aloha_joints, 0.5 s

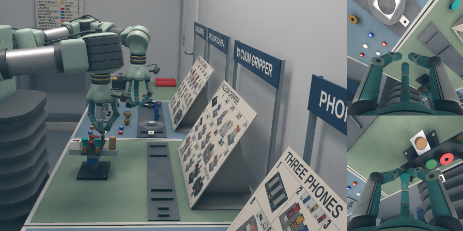R joints 98 -2 -97 103 -114 97 48, 375 101 123, 1 0 -100, -90 -43 -1, 14, tips 0 -15 146, 14 7 146, -12 7 146. L joints 104 56 -103 103 -116 105 -8, 483 326 151, 0 0 -100, 93 -36 0, 17, tips 0 17 147, 14 -8 147, -15 -8 146. Torso joints 380. Base. Camera 504 -1087 523, 8 96 -28, 100 -7 4
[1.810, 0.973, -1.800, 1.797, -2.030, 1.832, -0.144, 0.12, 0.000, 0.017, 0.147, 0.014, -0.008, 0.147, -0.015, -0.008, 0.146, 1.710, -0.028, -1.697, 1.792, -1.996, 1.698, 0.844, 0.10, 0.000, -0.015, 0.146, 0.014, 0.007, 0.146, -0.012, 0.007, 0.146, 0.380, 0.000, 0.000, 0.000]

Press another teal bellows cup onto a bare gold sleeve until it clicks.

[1.811, 0.972, -1.800, 1.797, -2.030, 1.832, -0.145, 0.12, 0.000, 0.016, 0.147, 0.014, -0.008, 0.147, -0.015, -0.008, 0.146, 1.712, -0.026, -1.696, 1.793, -1.992, 1.700, 0.841, 0.00, 0.000, -0.006, 0.142, 0.004, 0.000, 0.141, -0.002, 0.001, 0.140, 0.380, 0.000, 0.000, 0.000]
